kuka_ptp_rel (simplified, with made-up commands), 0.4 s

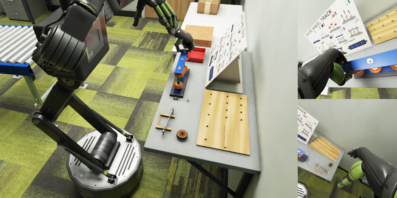R joints 126 37 -70 102 -87 109 -114, 405 -134 1282, 0 0 -100, 100 0 0, 96, tips 15 -12 123, 21 106 124, 4 106 125, -13 107 122, -28 104 102. L joints 116 63 -125 125 55 -70 89, 458 287 942, -1 1 -100, -95 -32 1, 2, tips 18 -34 105, 19 -58 106, 7 -43 71, -10 -41 63, -21 -39 57. Torso joints 402. Base. Camera 595 -817 1599, -22 71 -67, 96 27 -3

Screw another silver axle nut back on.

R: PTP_REL {A1 -0.03, A2 -0.04, A3 -0.03, A4 -0.06, A5 -0.04, A6 -0.02, A7 -0.03}
L: PTP_REL {A1 0.83, A2 8.04, A3 -0.51, A4 -6.09, A5 17.58, A6 21.81, A7 -50.64}
L: GRIP(0.5)
L: SET_thumb({thumb_x 0.0, thumb_y -1.8, thumb_z -0.2})
L: SET_index({index_x 0.1, index_y 1.3, index_z -0.1})
L: SET_middle({middle_x 0.1, middle_y -0.1, middle_z -4.0})
L: SET_ring({ring_x 0.1, ring_y 0.0, ring_z -3.3})
L: SET_little({little_x 0.0, little_y -0.9, little_z -2.7})
